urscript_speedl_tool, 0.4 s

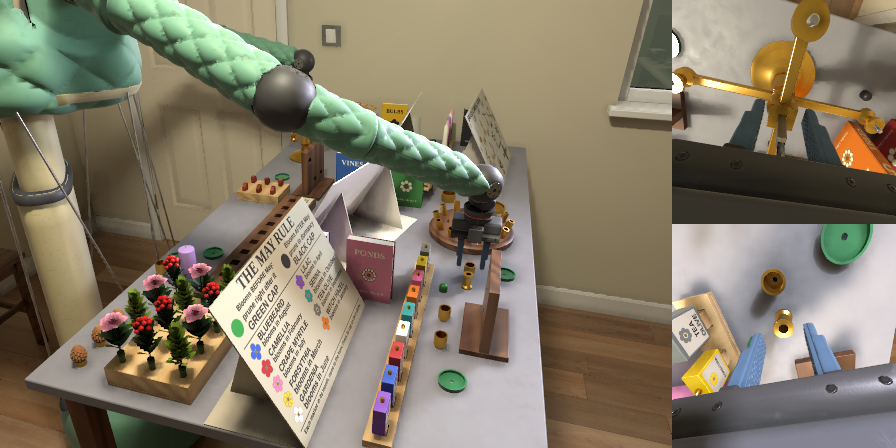R 331 676 1077, 0 100 0, 96 1 -28, 44. L -121 582 1985, 0 100 0, 28 0 96, 43. Base. Camera 750, 0 47 88, 100 0 0

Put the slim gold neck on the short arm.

speedl(in_tool([-0.006, 0.000, 0.115, -0.02, -0.01, 0.02]), a=5) # right
rq_move(154) # right
speedl(in_tool([-0.001, 0.000, 0.000, 0.00, 0.00, 0.00]), a=5) # left
rq_move(156) # left
set_base([0.000, 0.000, 0.000])
